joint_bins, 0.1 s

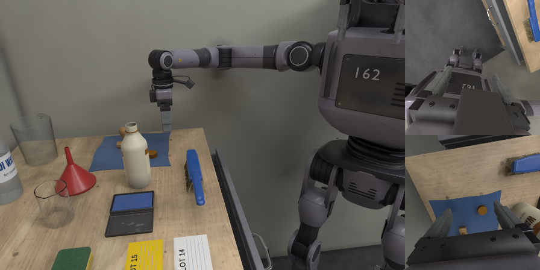R joints 14 85 -6 85 -94 96 -141, 367 -582 1009, 3 2 -100, 68 73 4, 94. L joints 142 1 -88 78 141 -102 84, 276 -41 1307, 0 0 -100, 0 -100 0, 94. Torso joints 426. Camera 992 83 1395, -70 -57 -44, -62 78 -3

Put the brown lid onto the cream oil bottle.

125 124 128 127 124 126 130 255 128 128 128 129 128 129 128 255 130
